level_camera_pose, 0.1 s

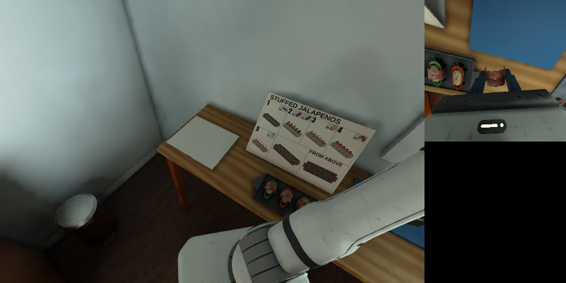R 607 656 222, 0 100 0, 97 0 -26, 43. Base. Head -9 48. Camera 1568, 0 75 66, 100 0 0
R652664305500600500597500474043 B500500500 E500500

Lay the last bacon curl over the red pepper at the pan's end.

R636664306500600500591500458039
